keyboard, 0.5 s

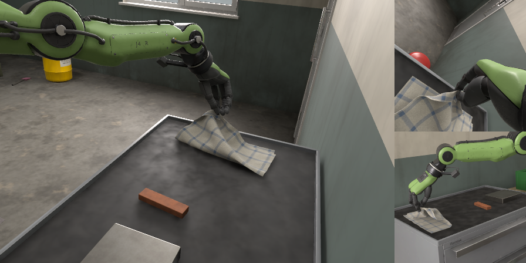R 80 311 738, 28 93 -24, 53 6 85, 0, tips 15 50 121, 23 58 127, 3 53 125, -12 48 122. Camera 391, 4 46 89, 100 -8 0

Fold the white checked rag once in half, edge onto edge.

> a17 f16 w2 i2 e6 j5
